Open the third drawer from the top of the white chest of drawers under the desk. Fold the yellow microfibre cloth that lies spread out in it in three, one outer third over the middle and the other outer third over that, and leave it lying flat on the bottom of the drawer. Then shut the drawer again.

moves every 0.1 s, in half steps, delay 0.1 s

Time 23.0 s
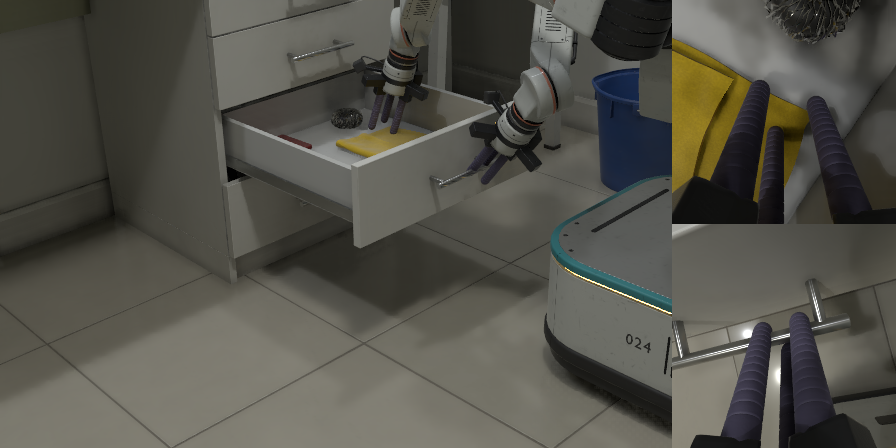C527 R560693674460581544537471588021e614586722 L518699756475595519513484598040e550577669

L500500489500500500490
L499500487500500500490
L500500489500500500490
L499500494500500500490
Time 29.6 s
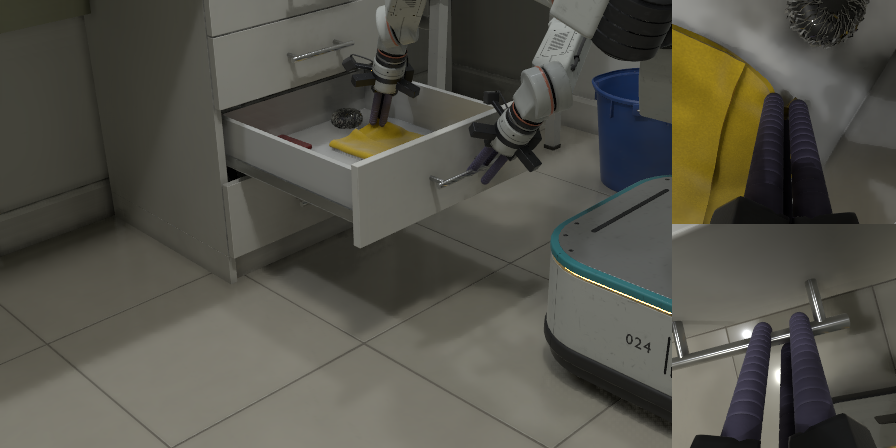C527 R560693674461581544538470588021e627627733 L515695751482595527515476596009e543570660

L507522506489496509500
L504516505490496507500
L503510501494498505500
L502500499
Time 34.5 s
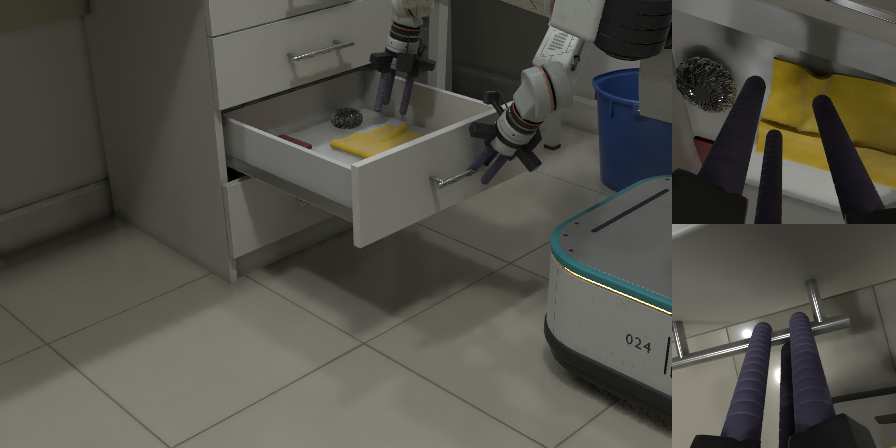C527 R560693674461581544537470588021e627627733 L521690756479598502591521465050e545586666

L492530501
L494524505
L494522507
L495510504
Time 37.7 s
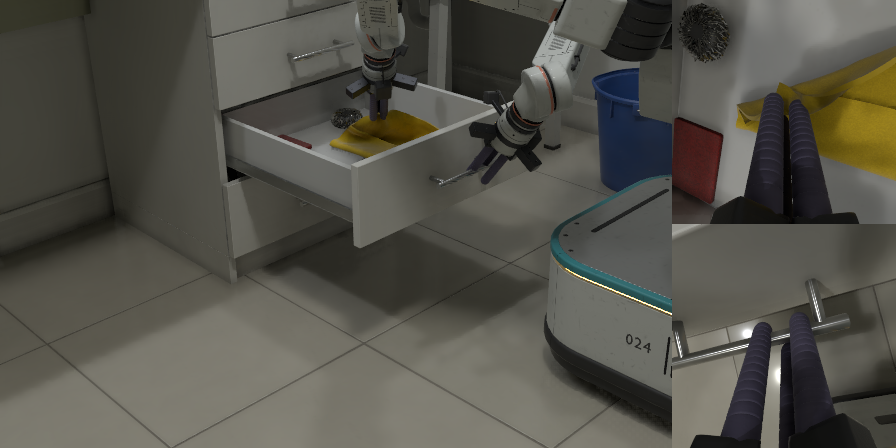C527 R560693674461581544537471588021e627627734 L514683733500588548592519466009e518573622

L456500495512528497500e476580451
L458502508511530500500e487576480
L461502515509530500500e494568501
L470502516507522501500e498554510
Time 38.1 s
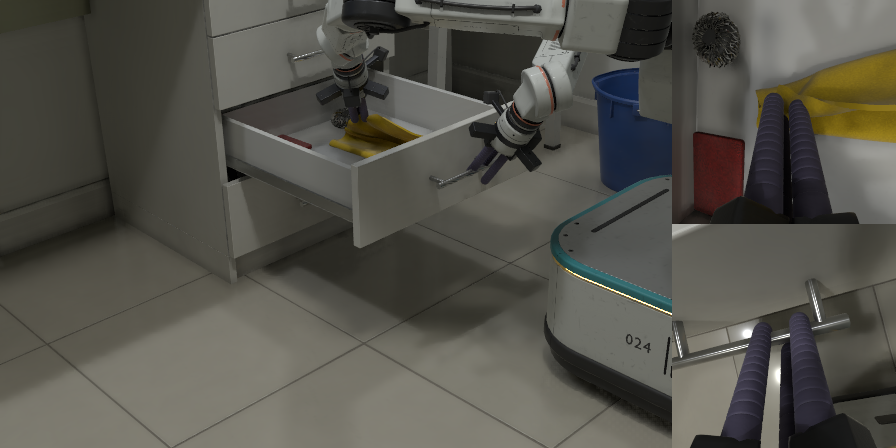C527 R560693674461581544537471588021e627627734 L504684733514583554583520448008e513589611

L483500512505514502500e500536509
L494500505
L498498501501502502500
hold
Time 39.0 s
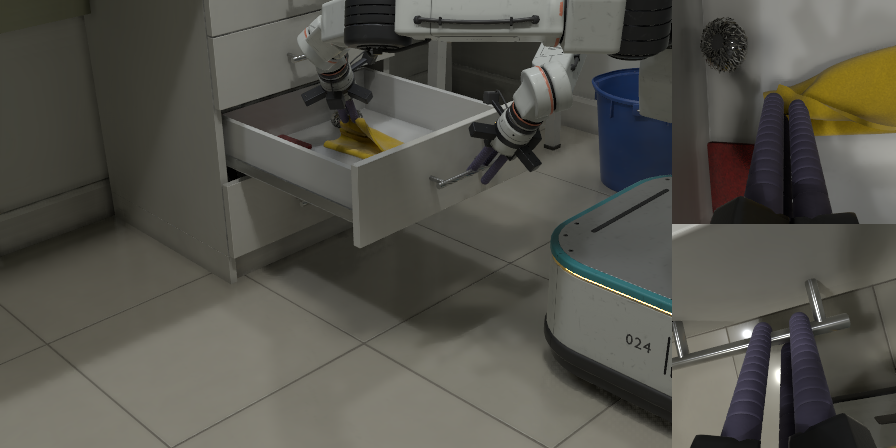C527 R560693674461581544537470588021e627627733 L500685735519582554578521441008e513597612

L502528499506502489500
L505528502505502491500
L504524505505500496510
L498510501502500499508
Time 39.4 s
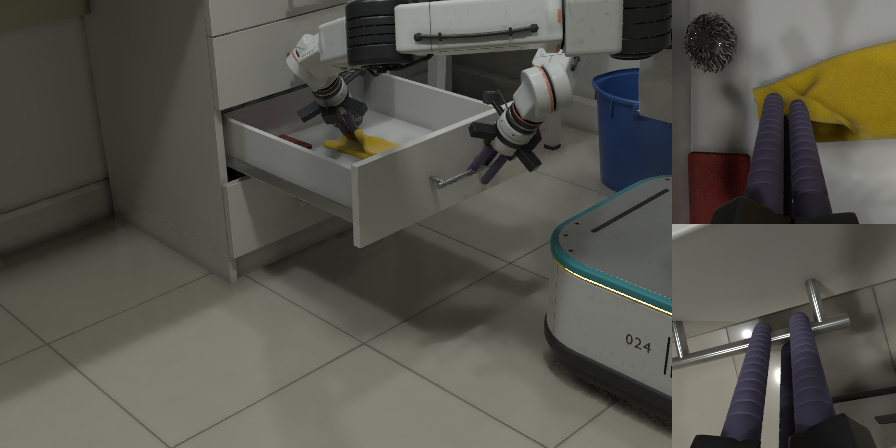C527 R560693674461581544537470588021e627627733 L500692735528578556578516439008e513605613

L491498495500500500517
L488490492
L487490490500500500519
L488490492
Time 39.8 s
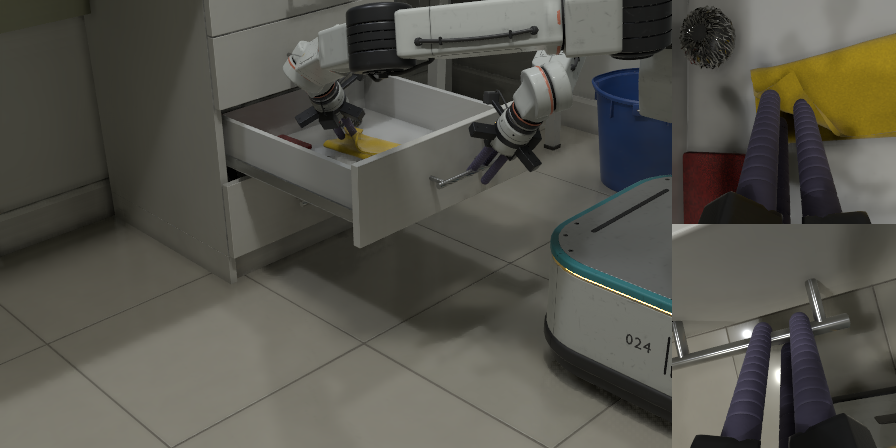C527 R560693674461581544537470588021e627627733 L499693734528577557578516440017e513607613

L488490492501500502505
L493482484497500503500
L499470474492500508500
L512460468488500512500
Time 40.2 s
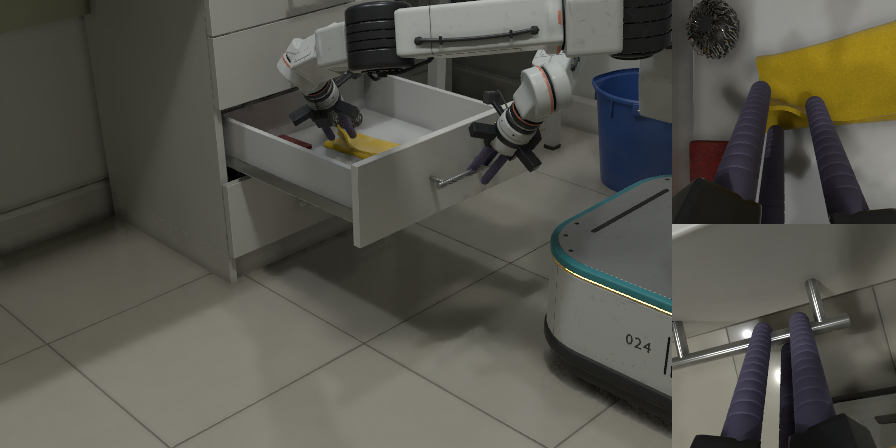C527 R560693674461581544537470588021e627627733 L496691732527578557578517440038e513605611

L522456466484500514500e497446477
L537450466481500517500e498444481
L548446465478500521503e502434486
L547438457476502524500e507424490
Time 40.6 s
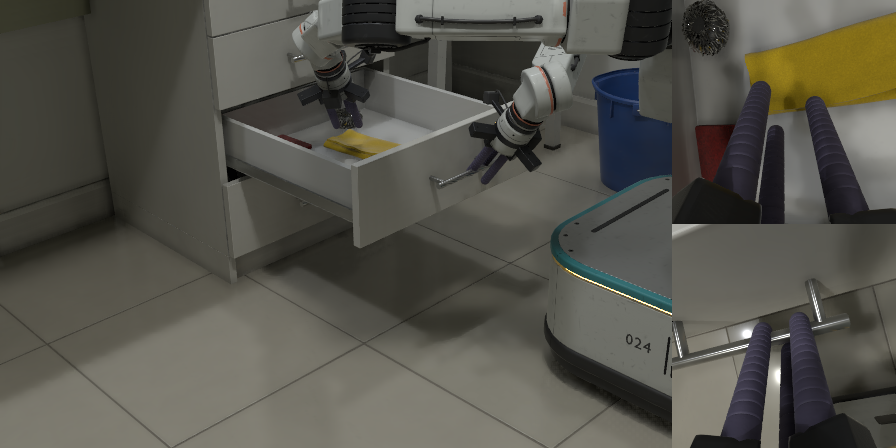C527 R560693674461581544537470588021e627627733 L501681725518586548576519438038e512593604

L536434443473502523504
L508436429477502517500
L478442420480502513500
L458448416482502508500
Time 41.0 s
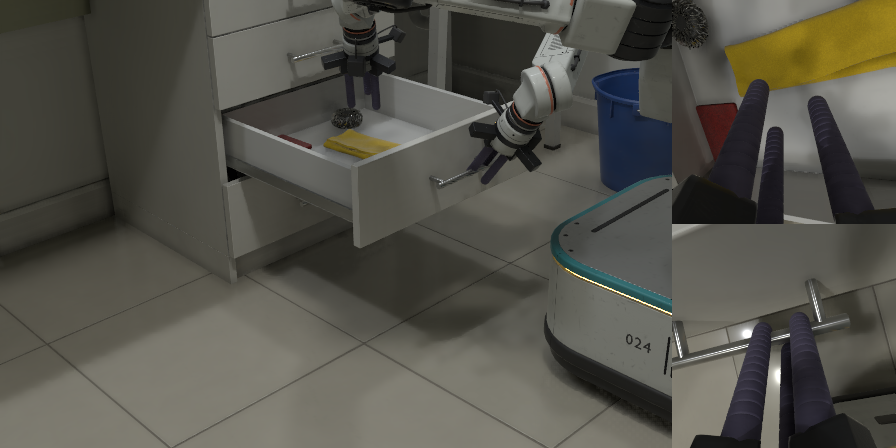C527 R560693674461581544537470588021e627627733 L507668712504594533572520434042e514576599

L447450416483504505504e506488449
L443452416485504505500e505496452
L444452418485504505500e506494456
L446452417485504505500e507494457
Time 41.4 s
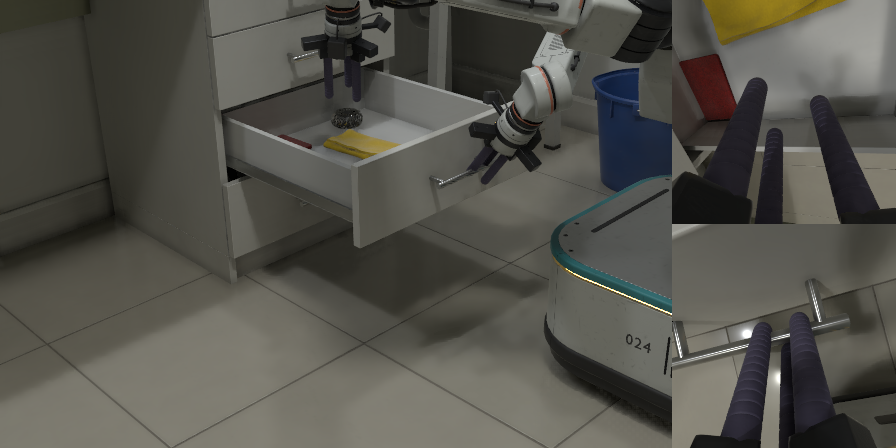C527 R560693674461581544537470588021e627627733 L496657694499598522570517431046e515572586

L443454416485504505503
L444454418486502504500
L448454422486502504500
L456464436488502503500
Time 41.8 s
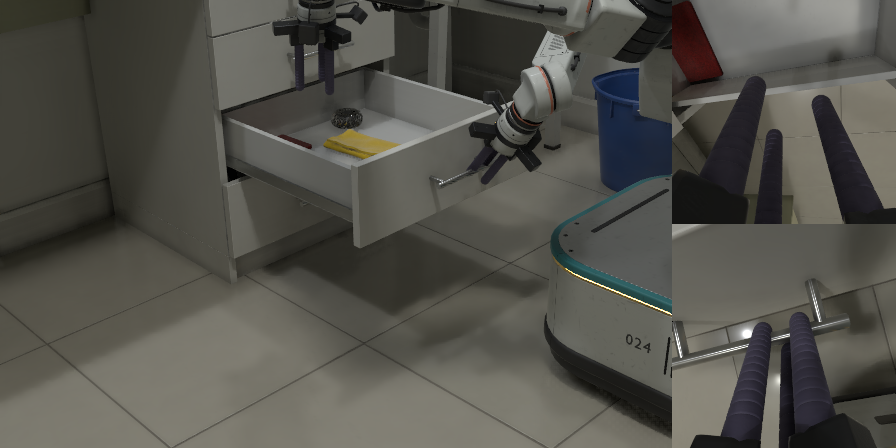C527 R560693674461581544537470588021e627627733 L484647676496599513568512428049e517571575

L470474457490502502500
L485484476
L496492491
hold
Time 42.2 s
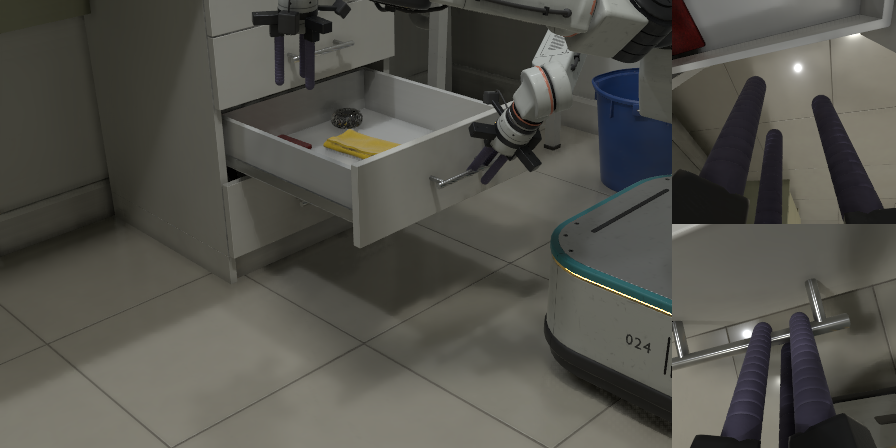C527 R560693674461581544537470588021e627627733 L477641666494600507567509426049e519570571

hold
R488498516
R470498535e512502512
R447498558501500502500e517502519
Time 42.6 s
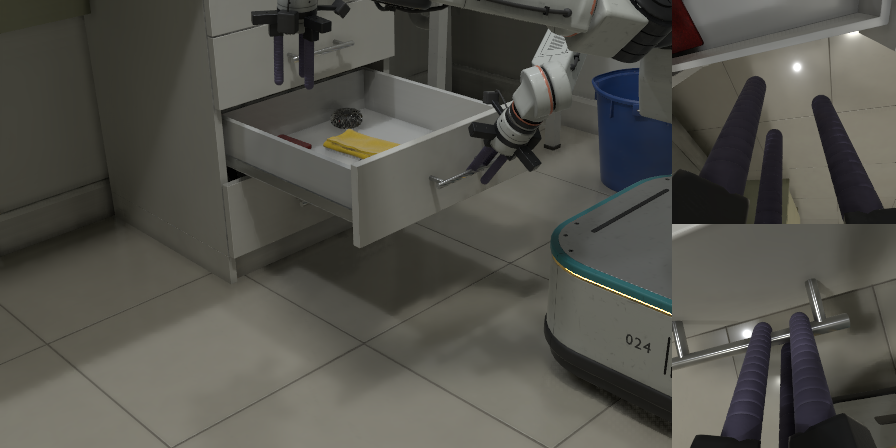C527 R559693675461581544537470588021e627627734 L477641666494600506567509426049e519570571

R438498571e515496519
R430498579502500504500e512492517
R428498580e508492512
R427498581504502505500e503492507
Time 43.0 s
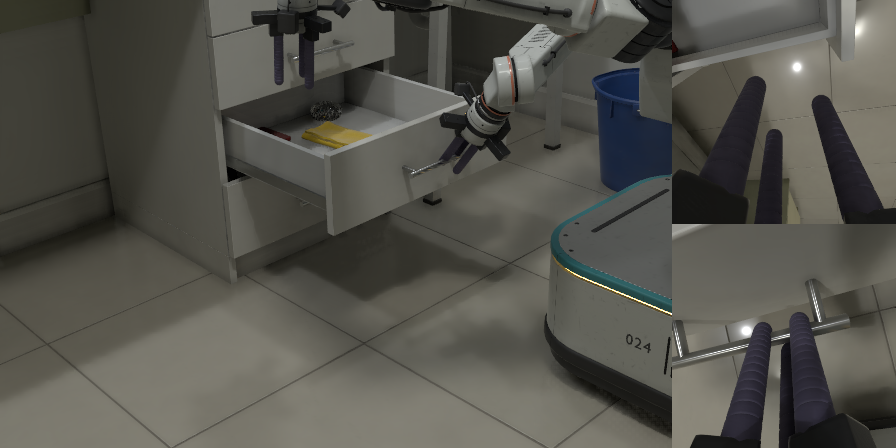C527 R546693690461581543537471588021e631626738 L477641666494600506567509426049e519570571

R428498580e499492503
R428498580e495492498
R428498580e493494494
R429498577504500505500e486494489
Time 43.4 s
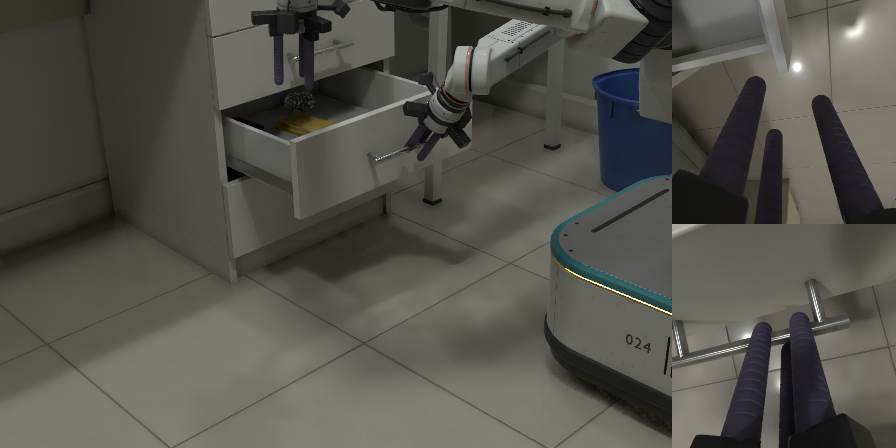C527 R530693708460580544537470588021e631624739 L477641666494600506567509426049e519570571

R429498577e482494484
R428498578e479496478
R429498577e474496472
R435498570e469498465
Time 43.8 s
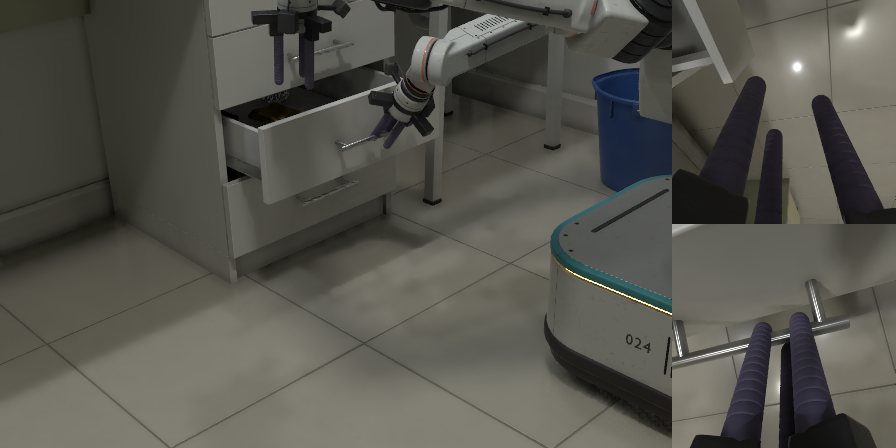C527 R513693726460580545537469588021e627622736 L477641666494600506567509426049e519570571

R438498567e469498459
R445498559e465496456
R454498549e469498455
R465498535e475500459
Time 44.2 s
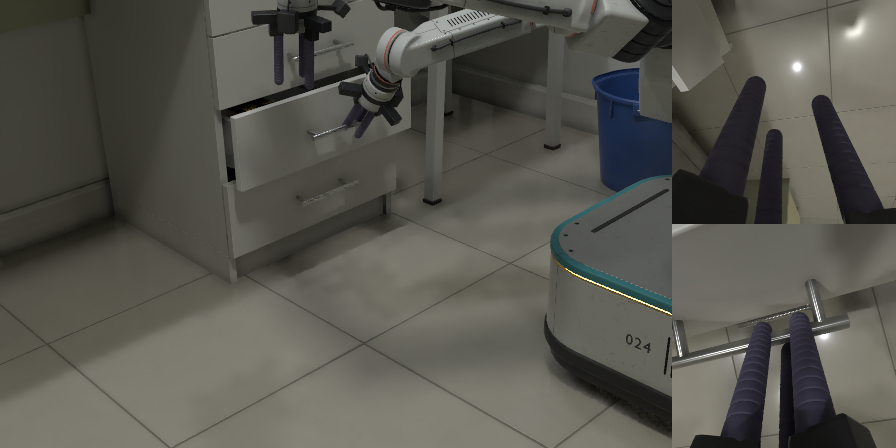C527 R499693742460580545537469588021e620621727 L477641666494600506567509426049e519570571

R476498524e479504463
R481498517
R485498515502500504529
R491498509
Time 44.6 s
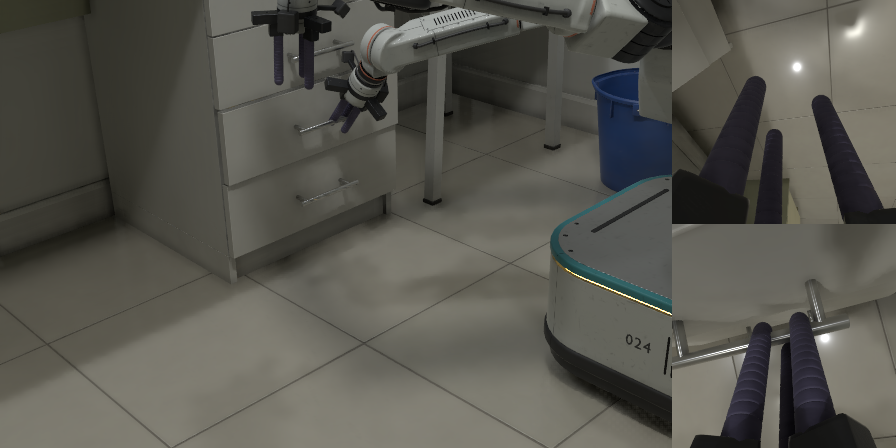C527 R493693749460579545537469587021e615620719 L477641666494600506567509426049e519570571

hold
hold
hold
R508486494
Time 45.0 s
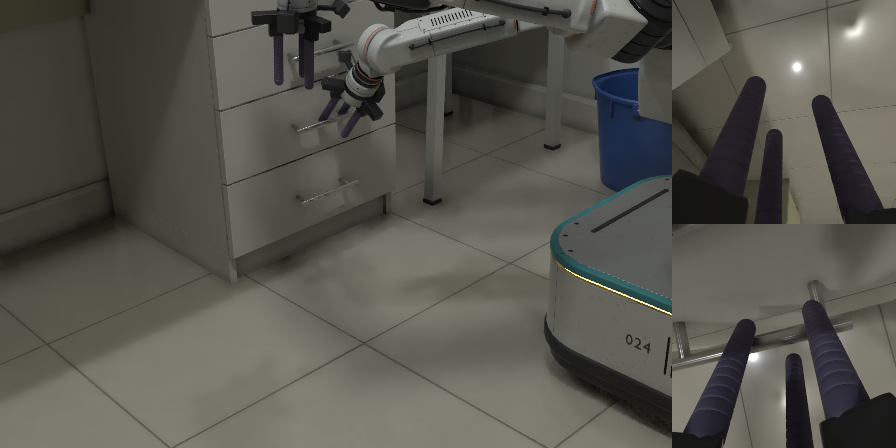C527 R491693750459579546538469587050e614620717 L477641666494600506567508426049e519570571

R515472485
R524460474
R531454466
R539452459e527486545
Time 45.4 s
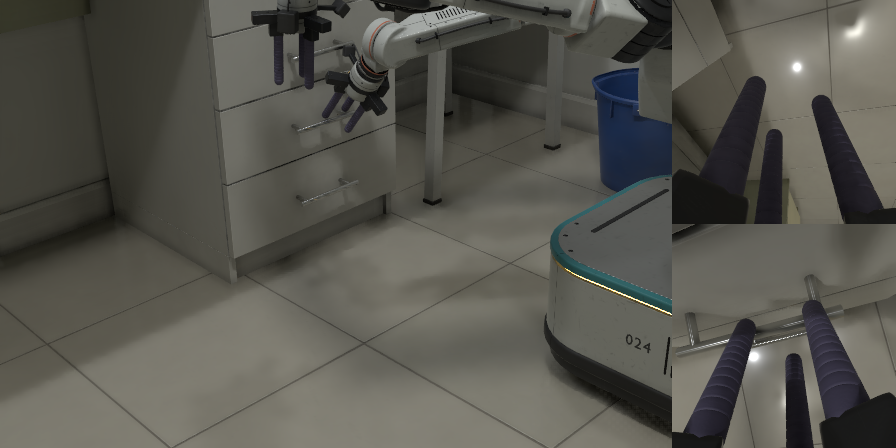C527 R494688747458578546538469587050e617618724 L477641666494600506567508426049e519570571

R547456448e527492541
R554460443e525490537
R556462440e523488531
R549468448e516490521
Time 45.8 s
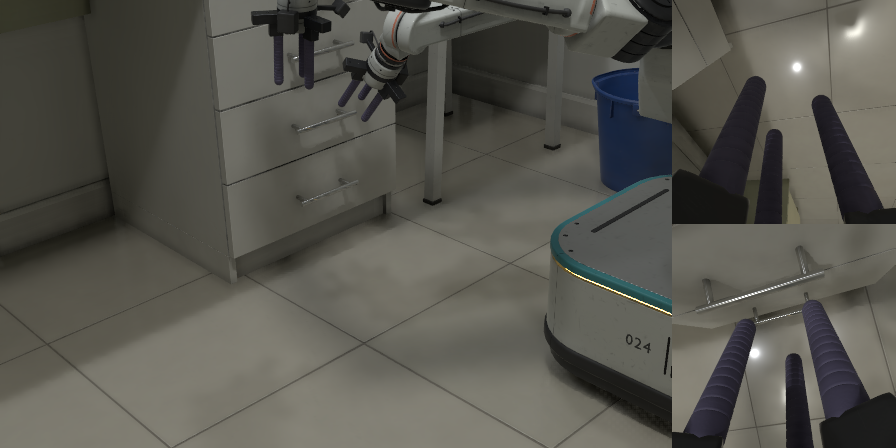C527 R504679736458578546538469587050e624614735 L477641666494600506567508426049e519570571

R535476460e509494511
R521486478
R509494490
hold
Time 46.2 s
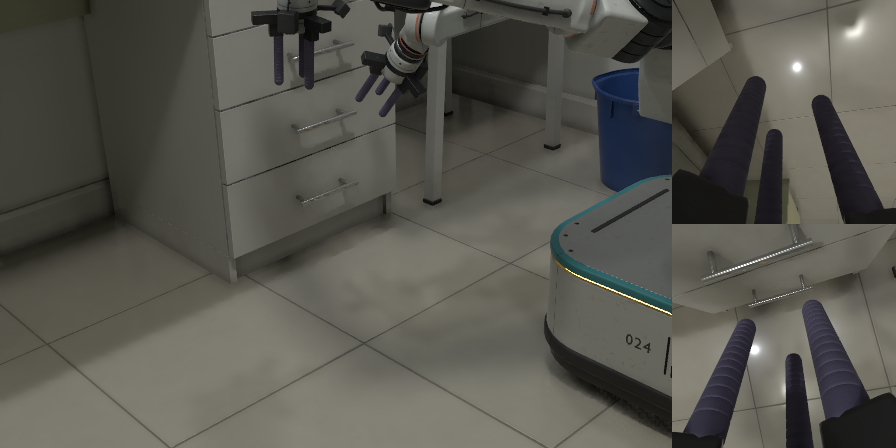C527 R512674728458578546538469587050e628613739 L477641666494600506567508426049e519570571

R502498499
hold
hold
hold
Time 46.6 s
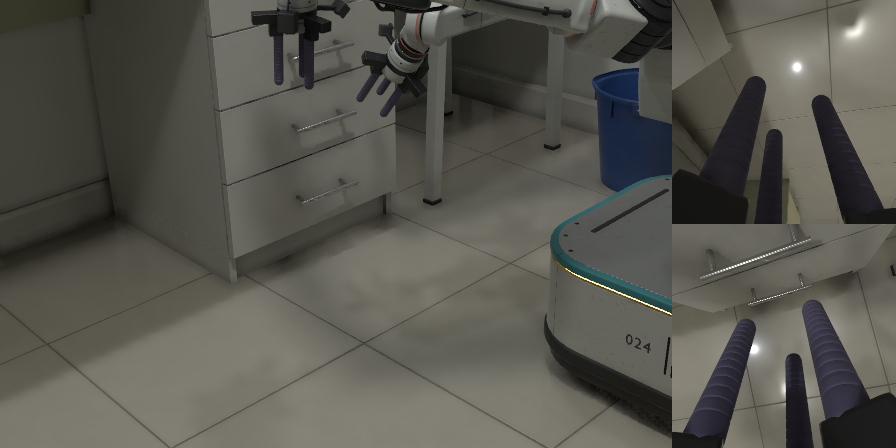C527 R512673727458579546538469587050e627612739 L477641666494600506567508426049e519570571

hold
hold
hold
hold
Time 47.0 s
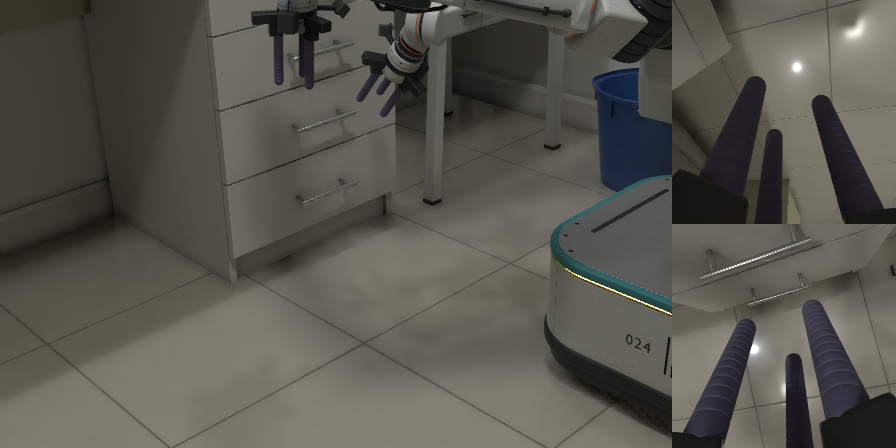C527 R512673727458579546538469587050e627612739 L477641666494600506567508426049e519570571

done
